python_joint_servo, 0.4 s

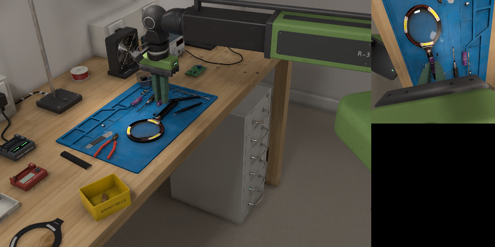R joints -52 205 0 -90 94, 498 569 60, 0 0 -100, 68 74 0, 13. Torso joints 676. Camera -670 744 748, 81 -17 -55, -23 -97 -4
arm.servo_j([-0.905, 0.205, -0.004, -1.572, 1.649])
arm.gripper.move(0.013)
torso.move(0.676)

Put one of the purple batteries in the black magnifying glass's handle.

arm.servo_j([-0.902, 0.201, -0.006, -1.576, 1.639])
arm.gripper.move(0.009)
